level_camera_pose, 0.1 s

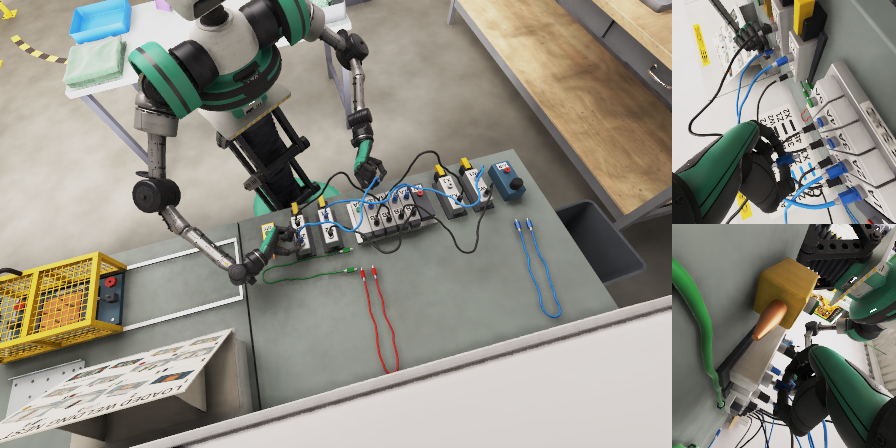R -191 906 416, 96 22 16, -16 2 99, 1, tips 17 35 107, 19 57 107, 7 45 63, -10 43 56, -22 41 51. L 62 845 564, 68 34 -65, 69 1 73, 2, tips 18 -35 105, 19 -58 108, 6 -45 63, -11 -43 56, -22 -42 51. Base. Camera 992, -8 89 45, 100 9 0
R452726354596522516484502599001t500500500i500500500m500500500r500500500l500500500 L516711391568534435569501573002t500500500i500500500m500500500r500500500l500500500 B500500500

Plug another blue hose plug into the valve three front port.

R452728354596522516484501599000t502514492i502486490l501499501 L515711391568534435569501573000t501492496i500508496
